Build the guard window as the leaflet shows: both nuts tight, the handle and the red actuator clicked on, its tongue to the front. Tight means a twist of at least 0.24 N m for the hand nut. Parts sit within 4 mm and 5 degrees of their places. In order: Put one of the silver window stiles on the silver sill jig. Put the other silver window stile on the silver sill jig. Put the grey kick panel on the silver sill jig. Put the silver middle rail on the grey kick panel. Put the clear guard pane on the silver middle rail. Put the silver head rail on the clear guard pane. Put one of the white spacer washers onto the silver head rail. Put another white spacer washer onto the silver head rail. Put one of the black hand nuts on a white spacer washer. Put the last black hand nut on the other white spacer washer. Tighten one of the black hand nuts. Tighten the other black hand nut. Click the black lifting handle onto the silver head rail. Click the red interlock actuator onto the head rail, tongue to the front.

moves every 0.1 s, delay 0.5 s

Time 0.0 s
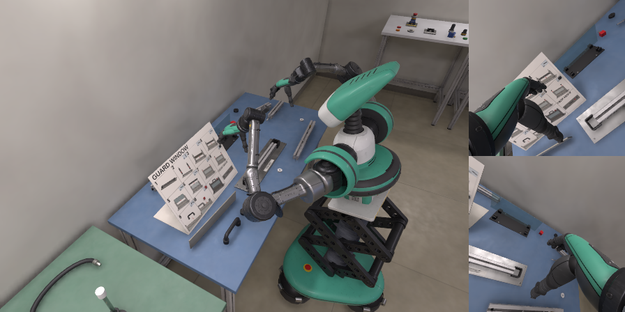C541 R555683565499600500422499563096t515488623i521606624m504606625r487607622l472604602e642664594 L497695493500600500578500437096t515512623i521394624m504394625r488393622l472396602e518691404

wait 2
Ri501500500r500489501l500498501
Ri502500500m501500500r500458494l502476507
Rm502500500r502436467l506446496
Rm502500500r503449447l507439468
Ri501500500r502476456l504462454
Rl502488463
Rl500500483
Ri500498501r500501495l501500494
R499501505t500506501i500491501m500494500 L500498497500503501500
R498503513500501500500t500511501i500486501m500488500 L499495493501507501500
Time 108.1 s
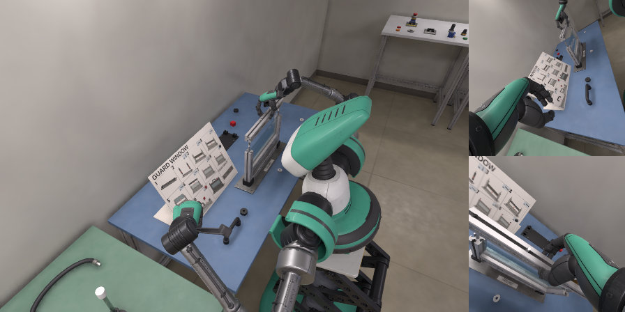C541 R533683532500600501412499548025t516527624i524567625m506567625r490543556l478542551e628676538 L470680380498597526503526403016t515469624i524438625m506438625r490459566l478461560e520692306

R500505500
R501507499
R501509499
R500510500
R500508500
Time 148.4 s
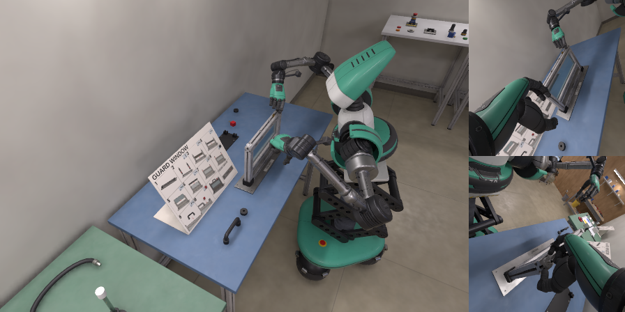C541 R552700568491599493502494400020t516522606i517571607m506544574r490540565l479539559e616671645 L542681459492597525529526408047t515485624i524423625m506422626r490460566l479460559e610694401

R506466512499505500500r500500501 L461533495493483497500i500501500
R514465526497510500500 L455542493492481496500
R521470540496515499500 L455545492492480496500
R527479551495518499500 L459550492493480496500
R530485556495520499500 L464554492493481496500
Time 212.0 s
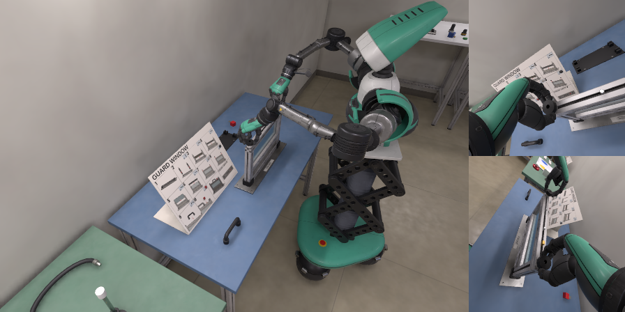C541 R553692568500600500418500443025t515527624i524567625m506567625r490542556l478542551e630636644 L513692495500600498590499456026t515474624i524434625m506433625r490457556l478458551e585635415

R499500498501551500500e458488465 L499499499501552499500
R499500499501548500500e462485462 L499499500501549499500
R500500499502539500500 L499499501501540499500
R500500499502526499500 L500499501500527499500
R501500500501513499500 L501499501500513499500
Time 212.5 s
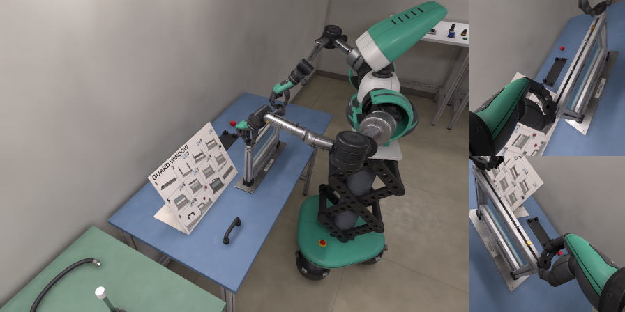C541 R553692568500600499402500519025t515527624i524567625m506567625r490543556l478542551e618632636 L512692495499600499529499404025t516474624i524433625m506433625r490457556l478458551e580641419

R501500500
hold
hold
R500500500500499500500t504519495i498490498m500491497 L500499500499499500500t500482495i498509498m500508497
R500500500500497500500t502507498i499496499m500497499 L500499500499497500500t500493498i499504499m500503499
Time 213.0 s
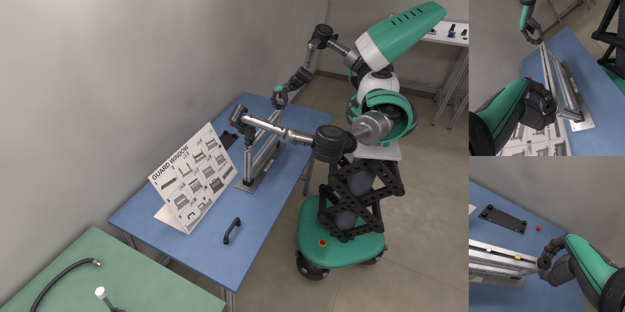C541 R552692567499600500434500575025t514526624i524567625m505567625r490543556l478542551e606628624 L512692495499600501463500407025t516474624i524433625m506433625r490457556l478458551e570643430

R500500500500489500500t500499500i500501500m500501500 L500499500500489500500t500501500i500499500m500499500
R500500500500480500500t500499500m500501500e513499513 L501499500500479500500t500501500m500499500
R500500501500466500500t499499500i500501500m500502500 L501499500500465500500t501501500i500498500m500498500
R501500501500455500500t499498500i500502500m500502500 L501499500500454500500t501501500i500498500m500498500
R501500501500450500500t499495500i500505500m500505500r500499501l500500501e538512533 L501500500500449500500t501504500i500495500m500495500r500501501l500500501e527495473
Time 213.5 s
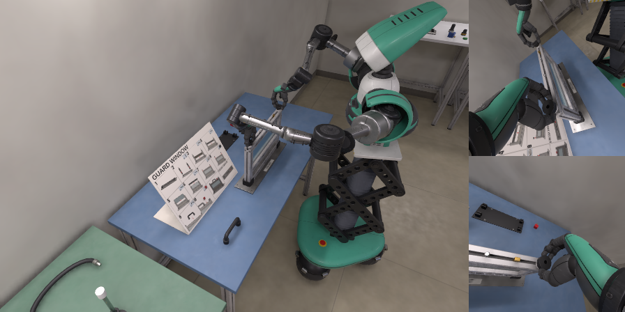C541 R553692567499600500434500575026t515526624i524567625m505567625r490543556l478542551e606628624 L512692495500600500463500407026t515474624i524433626m506433625r490457556l478458551e570643430

R501499501499451500500t500496500i500505500r500498504l500500503 L501499501500449501500t500504500r500502504l500501504
R500499501499452500500i500502500m501503500r500499503l500499503 L501499501500451501500l500501503
R500500501499453501500t501500500r500498506l501498506e528511517 L501499501501452501500r500501506l501502505
R499500501499454501500r500499504l501499503 L501500500500453500500r500501505l500500503
R499499502499454500500r500500504l500500503 L500500501500453500500r500501504l500500503e496488506
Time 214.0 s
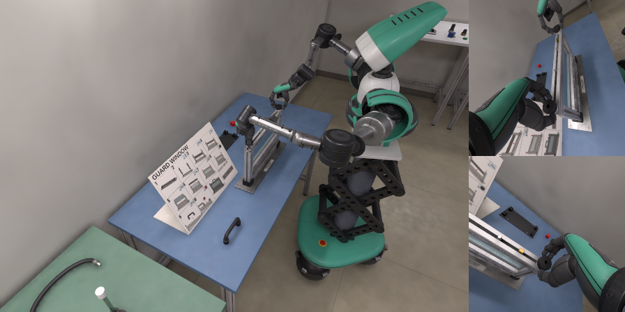C541 R553692568500600501405500532032t514523624i524570625m505570625r490543556l478542551e618631636 L512692495500600499516499401032t516477624i524430626m506430626r490457556l478458551e580642418

R499500502499454500500r500500502l500500502 L500500501499452500500r500501503l500500502
R498499501499453500500r500500502 L499500501499452501500t500499500r500500502
R498500501499452500500r500500502 L499500500499451500500i499501500
R499499500499449499500r500500502l501500501 L499500500499448500500l501500501e474484534
R499500499499448499500 L500500500499446500500r500500501
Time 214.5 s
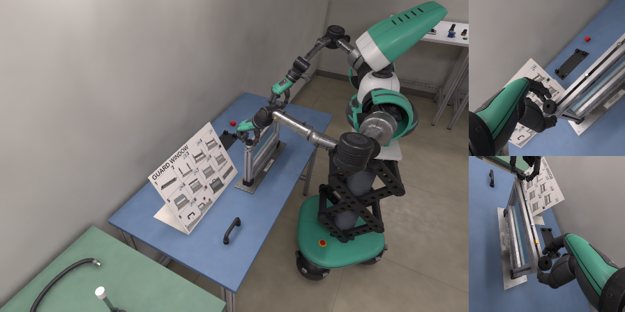C541 R553692568500600501412500452038t515520624i524573625m506574625r490541562l479540557e629636644 L512692495500600499585499447039t515480624i524426626m506426626r490460563l478460557e584639415

R499499499499447499500r500499501l500499501e464509479 L500500501499445500500l500501501e472487546
R499500499499447500500 L500501501499445499500l500501501
R500499499500446500500 L500500500499446499500
R500500499500448499500e463502466 L501500500499448498500e482497545
R500499499501457499500 L501500500499456498500e488494538
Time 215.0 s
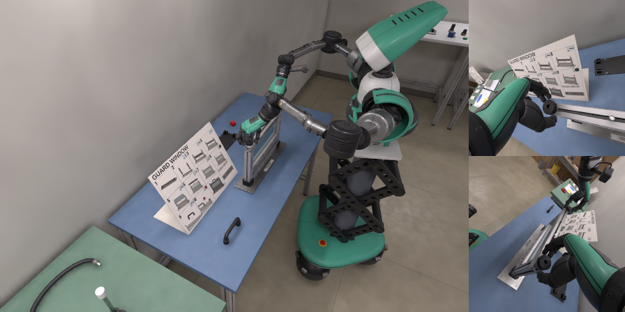C541 R552692568499600501478501403038t515520624i524573625m506574625r490541565l479540559e621643640 L512692496500600500595500530038t515479624i523427626m506426626r490460566l479460559e574632428

R500500499501468499500 L500499501499467499500e493491531
R501500500501482500500l501500500 L501500500499482499500
hold
hold
L501499500500500500500
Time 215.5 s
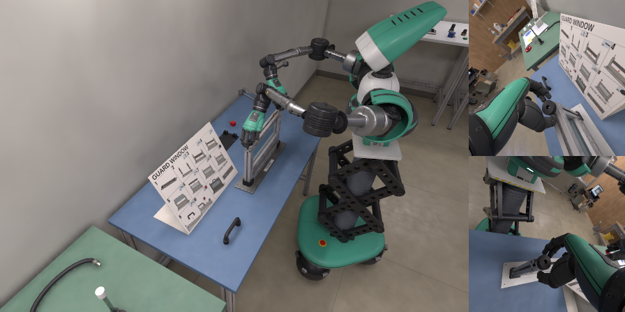C541 R552692568499600499563499422038t515520624i524573625m506574625r490540566l478539560e603645626 L512692496500600501534499594038t515479624i523427626m506426626r490460566l479461560e564629449

hold
hold
Rt500505500i500495500m500495500 L500500500t500495500i500506500m500506500
hold
Rt500505500i500494500m500495500 Lt500495500i500506500m500506500
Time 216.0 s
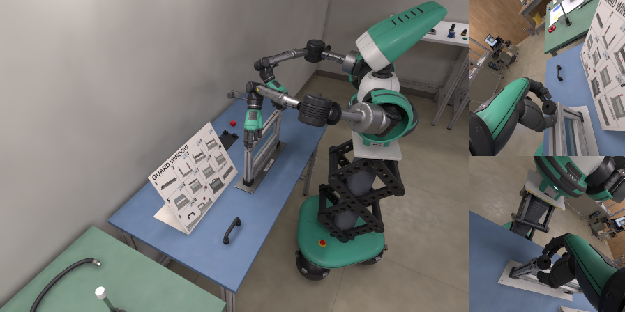C541 R552692568499600499578500438038t515520624i524573625m506574625r490540566l479539560e601645623 L513692496501600500512500599038t515479624i523427626m506426626r490460566l479461560e563628453

Rt500504500i500499500m500495500 Lt499500500i500502500m500501500
Rt500505499i499497499m500497499 Lt500489497i500506498m500505498r500500498l500500499
Rt501516496i499492498m500493497r500500498l500500498 Lt501478494i499511497m500509496r500500497l501500497
Rt502524492i498487496m499489495r500500497 Lt503471490i498514495m500513494
Rt502519494i499490497m500492496l501500497 Lt503473491r500500497l501499497
R500499500500506500500t502519494i498488497m500491497r500500497 L500499500500506500500t503472490i498515495m500513495r500500497l501500497
R500499500500515500500r500500497l501501497 L501499501500516500500r500500497
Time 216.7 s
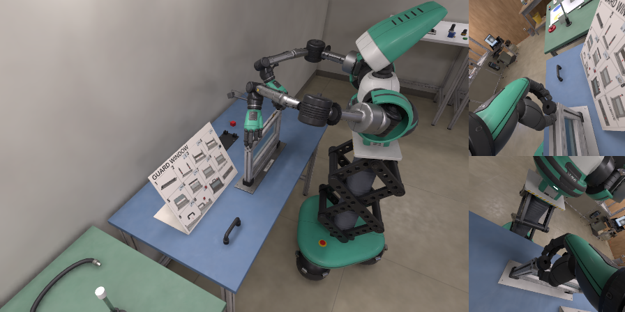C541 R552692568499600500578500438029t515525625i524569626m506568626r490540566l479539560e601645623 L513692496501600500512500599029t515476624i524432626m506432626r490460566l479461560e563628453

R501499501500528500500t502520494m500490497r500500497 L501499501500529500500r500500497l500500498
R501499501500541500500e527498528 L501499501500542500500t502473491r500500497l500500498e512493471
R501499501500550500500t503522493i498487497m499489496r500500497l500500498 L501499500500550500500
R502499501500553500500t504525492i498486496m499488496l500500498e539494532 L502499499500554500500r500499498l500499498e521498456
R502499500500554501500t504527491i498485496m499487495r500501497l500500498 L502499499501554500500
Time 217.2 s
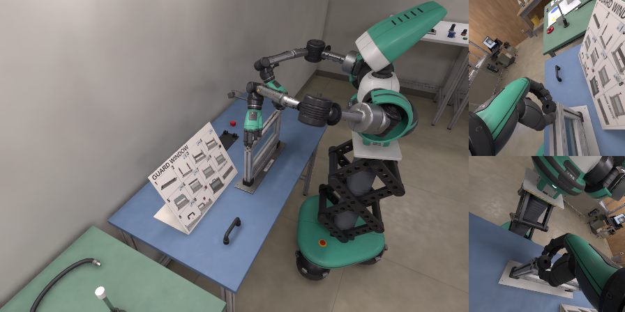C541 R552692568500600500572500431026t515527624i524568625m506568625r490540562l479539556e602645625 L512692496501600500521500598026t516474624i524433625m506433625r490460561l480461555e564628452

R501500500500554501500l500501498 L501499499501554500500
R501500500499552501500e534487517 L501499499501553501500t501474491i498515496r499499499l500499499e527515457
R501499500499550501500 L500499499501551501500
R502499500500548501500r499501499l500501499 L500499499501549500500
R501500499500547500500 L500499499501548500500t501475492i497514496m500512496r500499499l500499499
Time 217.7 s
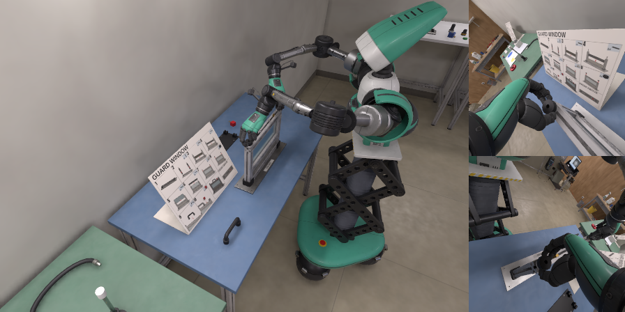C541 R552692568500600501499501400025t514527624i524567625m506567625r490540558l479540553e618644639 L512692496501600499587500550026t516474624i524433625m506433625r491460558l479460552e572627433

R501500499500547500500t505526491i498486496m500488496r500502499 L499499499501547500500t501476492m500511496
R501500499500546500500e492495495 L499499499501546500500r500498499e507507492
R500500499500545500500t505525492i498487496m500489496 L498499499501546500500t501477493
R500500499500546500500 L498499499501547500500i498514496e491515503
R500500499501549500500t505524492r499501500 L498499499501549499500
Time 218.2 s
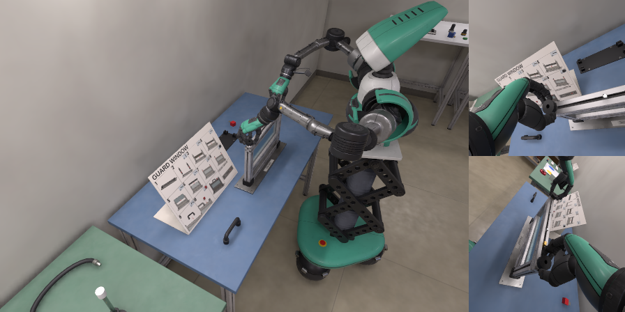C541 R553692568500600500423500436025t514527624i524567625m505567625r490541556l478541551e630637644 L513692496500600498593499464026t516474624i525433625m506433625r490459557l478459551e583635417

R500500498501551500500t505523492i498488496m500490496 L499499498501551499500
R499500498501552499500t504522493e458487465 L499499499501553499500
R500499499501548499500e463484463 L499499501501549499500
R500499499501538499500t505524492i498487496m500489496 L499499502501539499500
R500499499501525499500t505525492 L500499501500525499500
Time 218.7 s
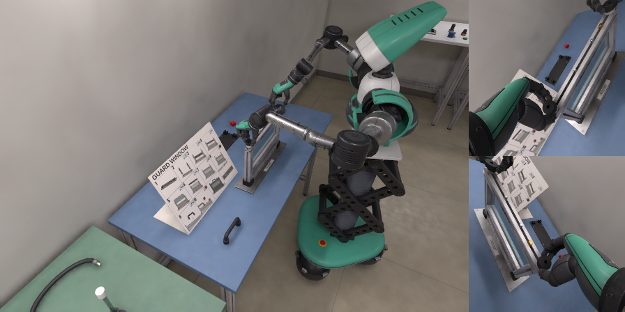C541 R553692568499600499401499512025t514527624i524567625m506567625r490543556l478542551e621633639 L512692495499600498537499407026t517474624i524433625m506433625r490457556l478458550e582641417

R501499500501512499500t505526491i498486496 L501499501500512499500
hold
hold
hold
hold
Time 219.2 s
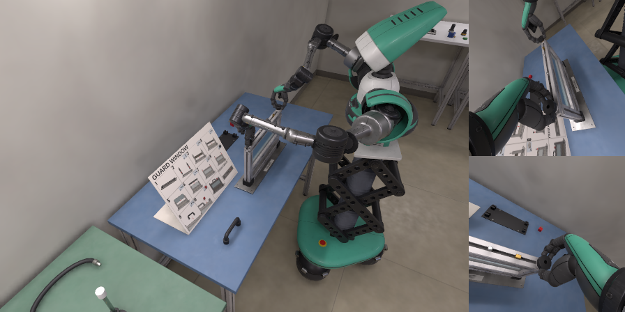C541 R552692567499600499432500574025t515526624i524567625m506567625r490543556l478542551e606628625 L512692495499600501465500406026t517474624i524433625m506433625r490457556l478458550e571643429

R501499499500499500500t503519494i498490497m500491497 L500499500500499500500t500482495i498510498m500507498
R500499500500497500500t501507499i499496499m500497499 L500499500500496500500t500494498i499503499m500503499
R500499500500489500500t500499500i500501500m500501500 L501499500500488500500t500501500i500499500m500499500
R500500501500479500500t500499500i500501500m500501500e515500516 L501500500500478500500t500501500i500499500
R501500501500464500500t500499500i500502500m500502500 L501500500500464500500t500501500i500498500m500498500
R501500501500452500500t500498500i500502500m500502500e536507533 L501499500500452500500t501501500i500498500m500498500
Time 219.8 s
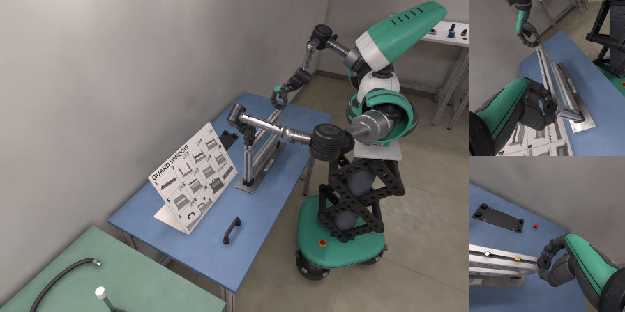C541 R553692567500600500434500575026t515527624i524567625m506567625r490543556l478542551e605628624 L512692496500600501463500407026t517474624i524433626m506433625r490457556l478458550e570643430

R501500501500448500500t500495500i500504500m500505500r500499501l500499501 L502499500500448500500t500504500i500495500m500495500r500501501l500501501
R501499501499450500500t500496500m500504500r500500503l501497503 L502499500500450500500r500501502l501503503
R500499501499452500500r500499504l500499504e534512523 L501499501500452501500t499502500r500502506l500501504e516492485
R500500501499453500500r501497505l500499503 L500499501501452501500i499500500r500501504l501502504
R499500501499453501500r500498506l500500505 L500499501501453501500t499500500r500501507l500501505
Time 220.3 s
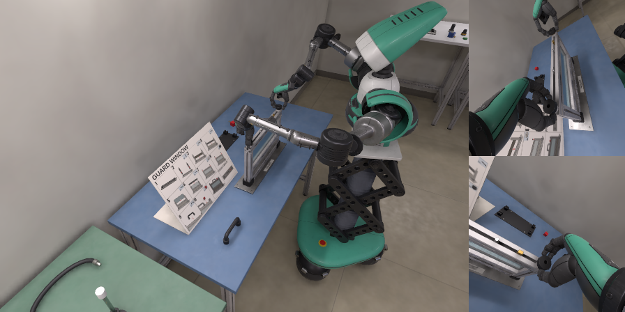C541 R552692568500600501408500538031t515524624i524570625m506569625r490543556l478542551e615630633 L512692495500600499509499400032t516477624i524430626m507431625r490457556l478458550e578643421

R500500501499453500500 L501500501500453500500
R499500501499453500500t500501500l501500504 L500500501499453500500l500499503e488488513
R499500501499452500500r500500502e491519499 L499500501499451500500r500500502l501500502
R499500500498451500500 L499500500499449500500
R499500500499448499500 L500500501499447500500e473485535
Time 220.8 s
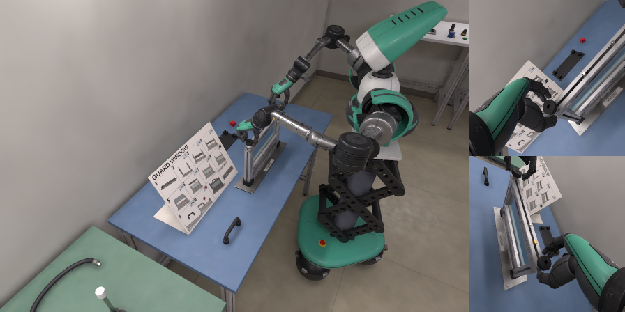C541 R553692568500600501410500456038t515520624i524573625m506573625r490540562l478539555e629636643 L512692495500600500581500442038t516480624i523426626m507426625r490459562l479461556e585640414

R499500500499446499500 L499500501499445500500
R499500499499444499500 L499500500499444499500e471488549
R500501499500444499500 L500501500499443499500
R500500499500444499500 L500500500499443499500e478498547
R500500499500444499500e462497463 L501501500499443498500e482493548
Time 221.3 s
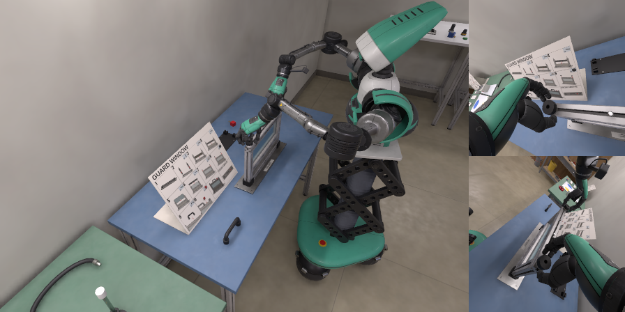C541 R552692568499600501473500404038t515521624i524573625m506573625r490540566l479539559e623644642 L512692496500600500597500523038t515480624i523427626m507426625r490460566l479461559e576634425

R500499499501452500500 L501499500499451498500e490488542
R500499499501463500500 L501498501499462499500
R501500499501477499500 L502499501499477499500e496498519
hold
L501499500500498500500
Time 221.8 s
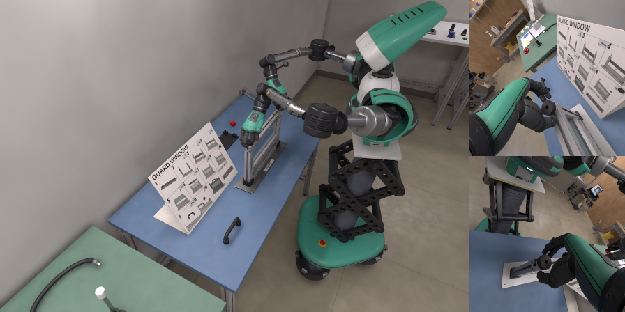C541 R552692568499600499564499424038t515521624i524573625m506573625r490540566l479539559e604647627 L512693496500600501535499594038t515480624i523427626m507426625r490460566l479461559e564630447

R501501500501500500500
hold
Rt500504500i500496500m500496500 Lt500496500i500505500m500504500
Rt500505500i500495500m500495500 Lt500495500i500506500m500505500
Ri500495500m500495500 Li500506500m500505500
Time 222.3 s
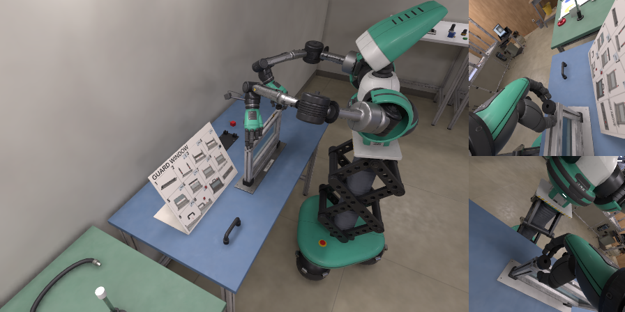C541 R552692568500600499588500452038t515521624i524573625m506573625r490540566l479539559e598645620 L512692497501600500499500600038t515480624i523427626m507426625r490460566l479461559e562628456

Rt500504500i500494500m500495500 Lt500496500i500505500m499500500
Rt500501500i499498500m500499500 Lt500496500i500501500m500499500
Rt501512497i499494498m500495498r500500498l500500499 Lt500493498i500505498m500504498r500500499
Rt502523493i498490497m500491496r500500497l500500497 Lt501484496i499510497m500510497r500500497l500500498
Rt503528490i498486496m500488495 Li499511497l501500497
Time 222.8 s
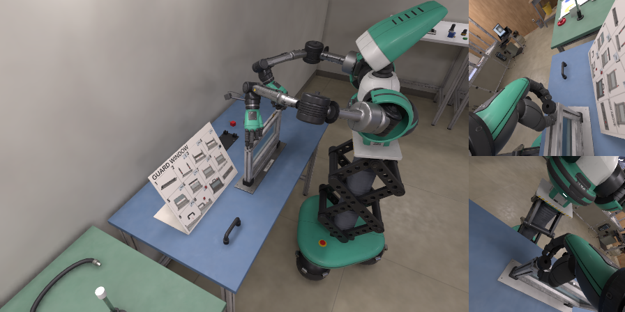C541 R552692568500600500588500452030t515524624i524570626m506569625r490540566l479539559e598645620 L512692497500600500499500600030t515476624i523431626m507430626r490460566l479461559e562628456

R500499500500503500500i498486496r500500497l501501497 L500499500500503500500t501483495i498511497r500500497
R500499501500512500500t503527490i498484495m499487495r500500497l501501498 L500499500500512500500t501482495r500500497l501499497
R500499501500524500500t502526491l501501498 L501499501500525500500r500500497
R501499501500538501500r500500497l500500498e522499527 L501499501500539500500i499511497r500500497l500500498
R502499501500548501500l500500498 L502499500500549500500r500500497l500500498
R502499501500553500500e537496536 L502499499500553500500t501480494i499512497m500509497l500500498e518495458
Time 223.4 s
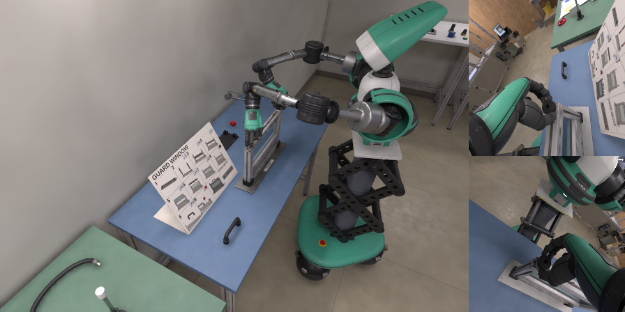C541 R552692568500600500587500452025t515527624i524569625m506567625r490540563l479539557e598646620 L512692497500600500499500600026t516474624i524433625m506432625r490460564l479461557e562628456

R502499501499553500500t504526491i498486496r500501497l500501498 L502499499500554500500t502477492i498513496m500510496r500499497l500499498
R501499501500553501500 L501500499500554500500t502474491i498514496m500512496e524505453
R501499500500553501500 L501499499501554500500l500499499
R501499500500553501500t504525492m500488496r500501499l500501499e535487519 L501499499501554500500i498515495r499499499l500499499e527514457
R502500500499553501500 L500499499501553500500
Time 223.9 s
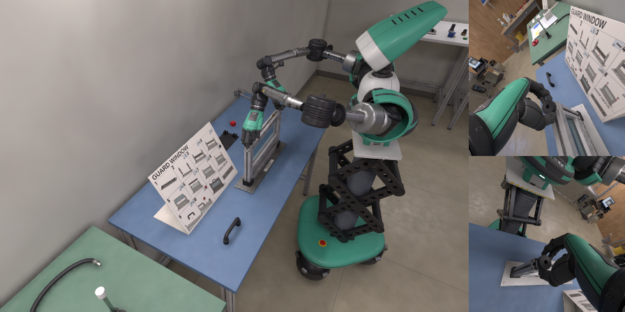C541 R552692568500600500547501412025t514527624i524568625m505567625r490540559l479540553e610645633 L512692497501600499555500584026t516474624i524433625m506432625r490460559l479461554e568626442

R502499500499550501500 L500499499501551501500
R502499499500547500500t504524492m500489496r499501499 L500499499501548500500t502476492i497514496m499511496r500499499l500499499
R501500499500545500500e502484498 L499499499501546500500e513512485
R500500499500545501500i497487497 L498499498501545500500
R500499499501545501500t504523493r500501500 L498499498501545500500t501477492i498513496m500510496
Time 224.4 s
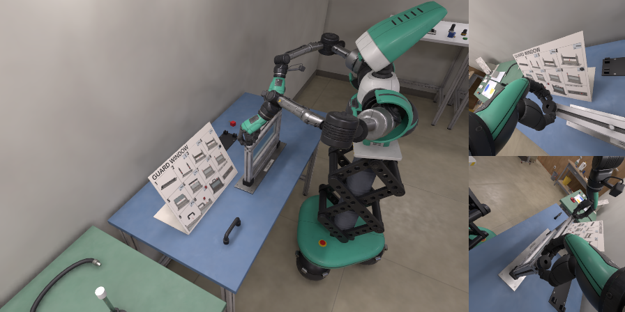C541 R552692569500600501458501409025t515527624i525568625m505567625r490542557l478542551e627641643 L512692496500600498600500505025t516473624i524434625m506432625r490458557l479459551e580631421

R500499499501546500500 L498499499501546499500
R500500499501547500500e469485479 L498499499501548499500e483517510
R500500499501550500500t504522493m500490496 L498499499501551499500
R500499498501549500500i499488496e461485467 L498499499501550499500t498476492i499515496r500499500
R500499498501541500500t505521494 L499499500501542499500t496476491i499516495
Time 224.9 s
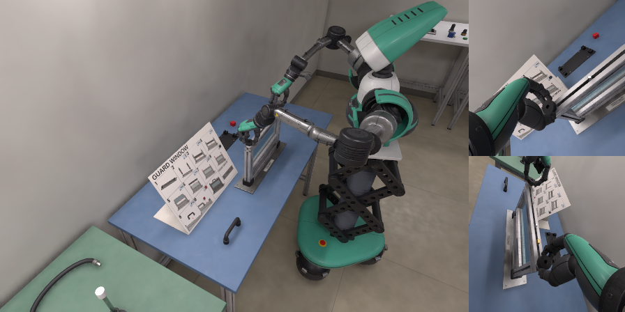C541 R553692568499600499405499468025t515527624i524568625m505567625r490543556l478542551e628634643 L512692495499600498571499429025t517473624i523433626m505433625r490458556l478458551e585637415

R500499499502529499500t507521493 L499499500501530499500
R500499499502516499500t509522493i498489497m500488496 L500499500501516499500t493476492i498517495
Rt510523493
Rt511525492i497488497m500487495
Lt492476491
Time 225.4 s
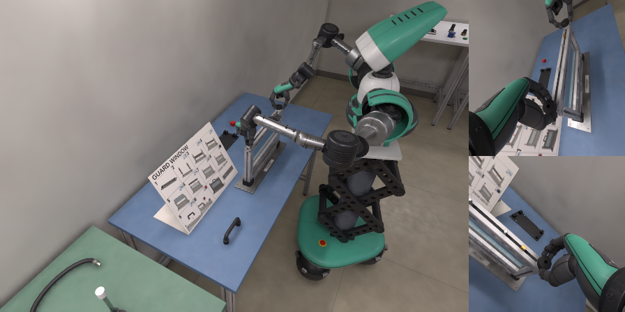C541 R553692568499600499412500548025t511527624i524567625m506568625r490543556l478542551e612628631 L512692496499600499494499400025t521473624i523432626m505433625r490457556l478458550e575643424

Rt512524492 Lt491477492i498516495m501509497
R500499499500511500500
R500499499500525500500t513523493i498489497e484497481
R500499499500525500500 Lt490477491
hold
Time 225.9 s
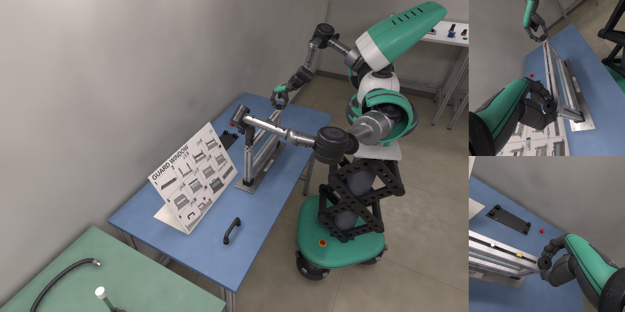C541 R553692568499600500423499564025t510527624i524567625m507568625r490543556l478542551e609628627 L512692496499600501475500403025t521472624i523432626m505433625r490457556l478458550e572644427

Rt513522493m499488496
Lt490476491i499517495m500510496
hold
Rt514521494 L499499499500505500500
L499499499500518500500
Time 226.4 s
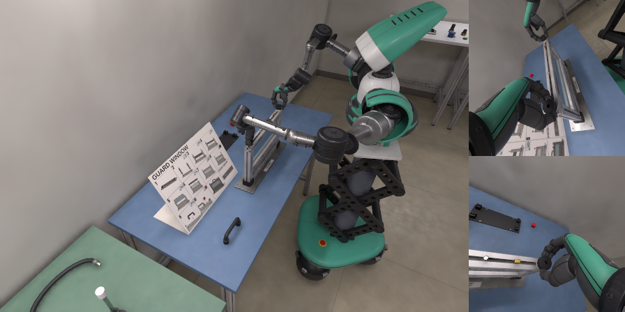C541 R553692568499600500441499581026t511527624i524567625m507568625r490543556l478542551e604627622 L512692496500600501476500403025t520473624i523432626m506433625r490457556l478458550e572644427

L499499499500526500500t490475491i498516495m500511496e484497524
L499499500500520500500
Ri498489497
Rt513520494m499489496 L500499499t489475490
Ri498490497
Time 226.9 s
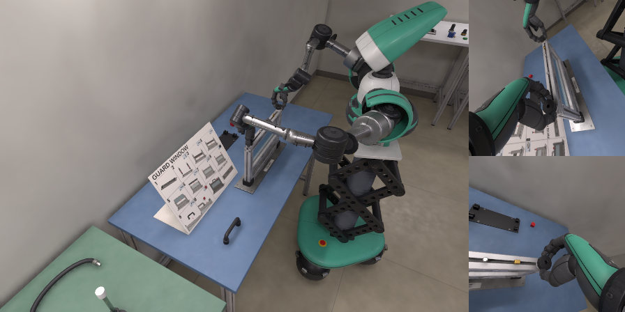C541 R553692568499600500441499581026t512527624i524567626m507568625r490543556l478542551e604627622 L512692496499600501467500406025t519473624i524432626m506433625r490457556l478458550e571644429

hold
Rt509513497i498493498m499492497 Lt495484495i499511497m500507497
Rt502503500i500498500m500498500 Lt498496499i500503499m500502499
Rt500499500i500501500m500501500 Lt500501500i500499500m500499500
Rt501499500i500501500m500502500 Lt499502500i500499500m500499500
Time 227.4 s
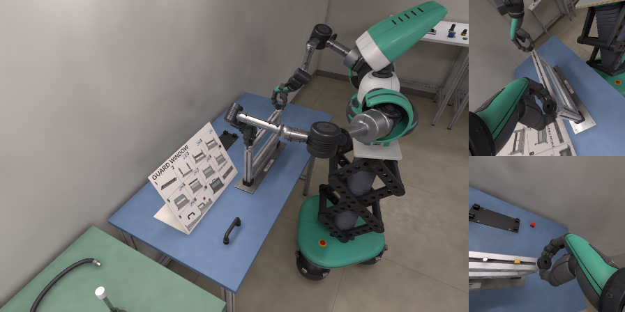C541 R553692568499600500441499581026t512527624i524567625m506568625r490543556l478542551e604627622 L512692496500600501452500412025t519473624i523432626m506433625r490457556l478458550e568643433

R500500499t501498500i500502500m500502500 Lt498502500i500499500m500498500
Rt501498500i500503500m500502500 Lt499502500i500498500m500498500
Rt502493500i500506500m500506500r500499502l500499501 Lt498507500i500494500m500493500r500501502l500501501
Rt502493500i499507500m500507500r500500504l501498505 Lt497507500i500493499m500493500r500500504l501502505
Rt502495500i499505500m500504500r500499504l500499503 Li500496499m500495500r500501504l500502504
Rt502498500r500497504l501499505 Lm500499500r500503504l501502504
Rm500499499r500498504l500499504 Lt499501500i500501500r500503504l500501504
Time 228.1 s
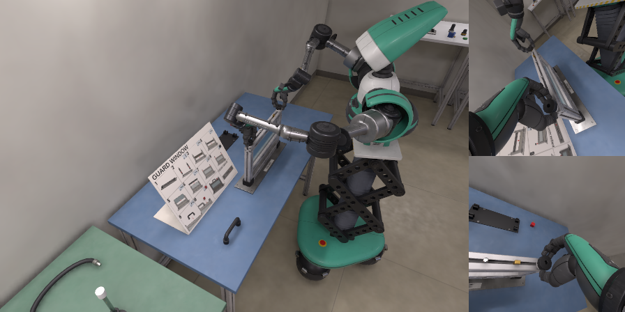C541 R553692567499600500442499581031t511524624i524570626m506571626r490543556l478542551e604627622 L512692496499600501451500413031t519475624i524429626m506430625r490457556l478458550e568643433

Rr500499504 Lr500501504
R500498500r500501503l501499502 L500498500t499500500r500499503l500499503
R500494500500501500500i500499500r500500502l501500501 L500493499r500500502l501500502
R501486502500500500500r500500502l501500501 L499487496500499500500r500500502
R501474509500495500500l500500501 L497482488500493500500
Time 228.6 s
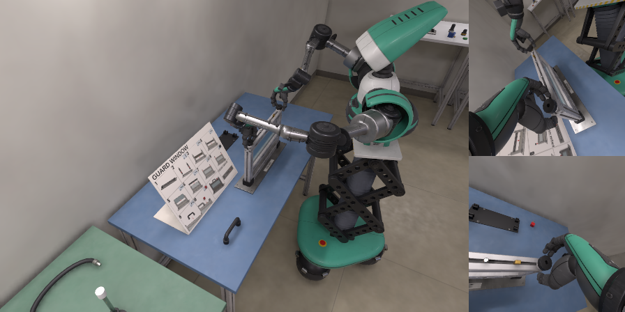C541 R553692567499600500442499581044t514518624i523577626m506577626r490541561l478540556e604627622 L512692496500600501451500413044t516482624i524423625m506423625r490459561l478461555e568643433

R501465518501489501500 L495482477500485500500
R501462532502480502500 L492489464500476500500
R502464542503473503500e554498541 L489499454500470500500
R504468547503469504500 L487508449500466500500
R507471546503468505500 L486513448500466500500
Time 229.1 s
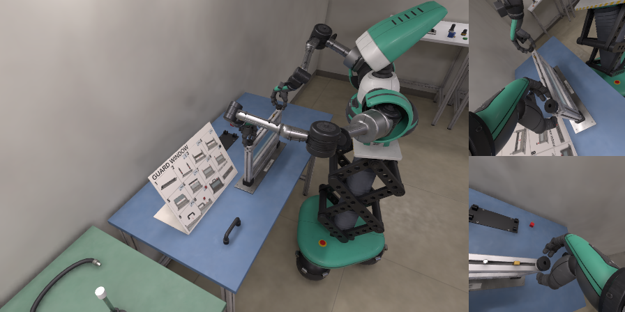C541 R553689568499600500442500581044t515517624i523576626m506576625r490540566l479539559e606625623 L511689495500600501452500412044t515482624i524424625m506424625r490460566l479461559e569642432

R510473545502467505500 L486518448500466500500e528506473
R512475543502467505500 L486521448500466500500e526505477
R515476540501467505500 L486524447500465500500
R519477538501467505500 L487528448500466500500
R523477537500467505500 L487534449499467500500
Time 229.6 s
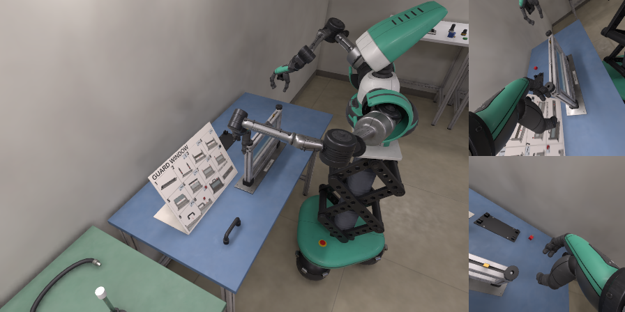C541 R553671586494600503414493551044t515517624i523576626m506576625r490540566l479539560e633627643 L506687474500600501498500400044t515482624i524424625m506424625r490460566l479461560e581644417

R528478536500467505500 L487539451499468500500
R532478536499467504500 L488546456499471501500
R536479536498467504500 L490551462500475501500
R539479535497468504500 L492555471500481501500
R538481532498471503500 L494552480499487501500
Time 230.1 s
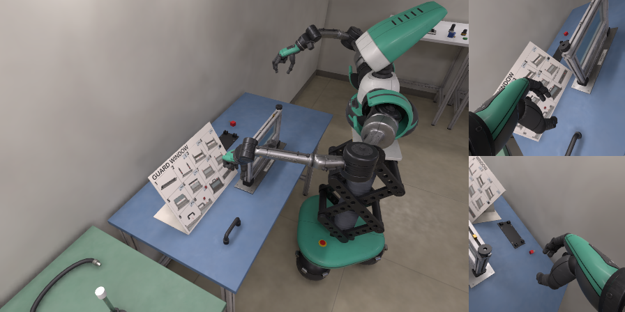C541 R561659607484599499401484496044t515517624i523576626m506576625r490540566l479539560e664643650 L499699448500600501554500416044t515482624i524424625m506424625r490460566l479461560e592648408

R529486524498478502500 L497541490499493500500e491505506
R519492514499486500500 L499526495499497500500
R509497506500493499500 L499511499
L500505500
hold
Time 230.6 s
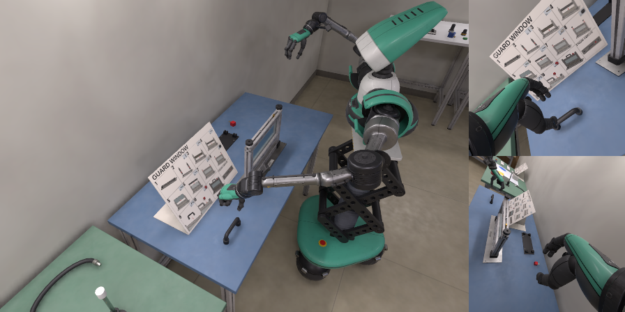C541 R578648624479597487420475445044t515517624i523576626m506576625r490540566l479539560e677651648 L494724428500600501585500447044t515482624i524424625m506424625r490460566l479461560e593653408

hold
hold
hold
hold
hold
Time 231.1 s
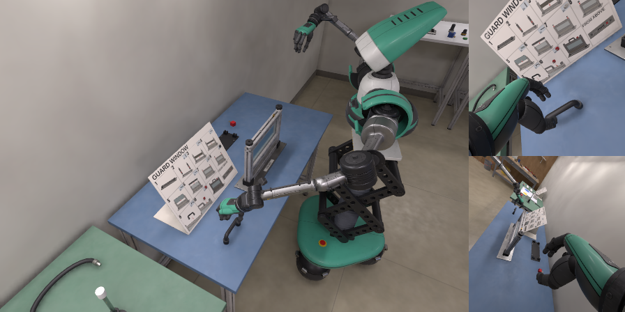C541 R585645629480596482431473433044t515517624i523576626m506576625r490540566l479539560e677651648 L493733426500600500587500451044t515482624i524424625m506424625r490460566l479461560e591654409

hold
L500504501t500497500i500503500m500504500
L500510501t500496500i500505500m500505500
L500518500500499500500t500496500m500505500
L501523499t500496500i500504500m500504500
L501524499t500500501i500499500m501500500
L501520500500500501500t500494499i500503499m500503499r500500499l500500499
L500513501t500499500i500501500m500501500r499500500l499500500
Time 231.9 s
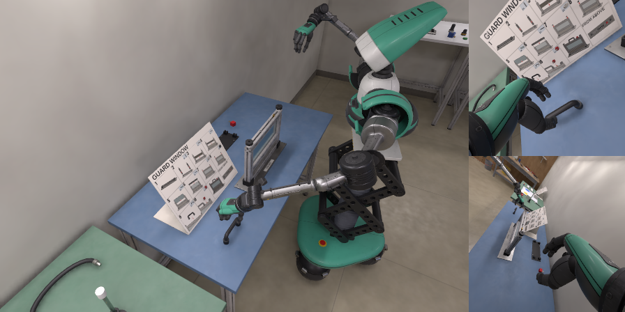C541 R585645629481597482431474433044t515517624i523576626m506576625r490540566l479539560e677651648 L493734427500600500587500451041t515481624i524425625m506426625r490460566l479461560e590654409

L500508500t500494499i500503500m500503500l500500499
L500503500t501487497i499506499m500506498r500500498l500499498
Lt500499500i500500501m500501500r501500500l501500500
Lt499505501i500498501m500497501
Lr500500502
